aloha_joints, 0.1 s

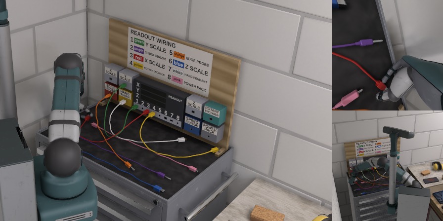R joints -70 56 69 32 -73, 318 628 9, 58 -7 -81, -56 68 -47, 18, tips 12 8 124, 20 43 118, 5 40 64. Torso joints 732. Base. Camera -255 -1235 1118, 41 78 -48, 90 -43 6
[-1.222, 0.984, 1.209, 0.565, -1.266, 0.19, 0.012, 0.008, 0.124, 0.020, 0.043, 0.118, 0.005, 0.040, 0.064, 0.732, 0.000, 0.000, 0.000]

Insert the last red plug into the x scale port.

[-1.213, 0.955, 1.278, 0.458, -1.150, 0.19, 0.012, 0.008, 0.124, 0.020, 0.043, 0.118, 0.005, 0.040, 0.064, 0.732, 0.000, 0.000, 0.000]
